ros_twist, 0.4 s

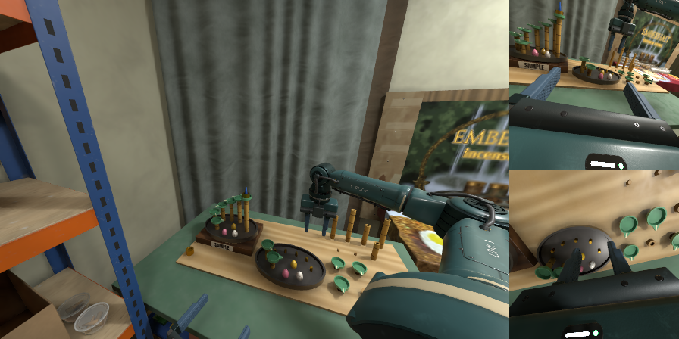R 366 -531 143, 0 0 -100, -86 -51 0, 45. L 344 -156 111, 33 -94 7, -94 -33 0, 110. Base. Head -38 18. Camera 103 -57 527, 75 -58 -31, -61 -79 0

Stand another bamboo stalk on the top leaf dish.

right_twist: {linear: {x: -0.135, y: -0.177, z: 0.000}, angular: {x: 0.01, y: -0.01, z: -0.50}}
right_gripper: {position: 0.041}
left_twist: {linear: {x: 0.000, y: 0.000, z: 0.000}, angular: {x: 0.00, y: 0.00, z: 0.00}}
left_gripper: {position: 0.110}
cmd_vel: {linear: {x: 0.000, y: 0.000}, angular: {z: 0.000}}
head: {pan: 0.00, tilt: 0.00}
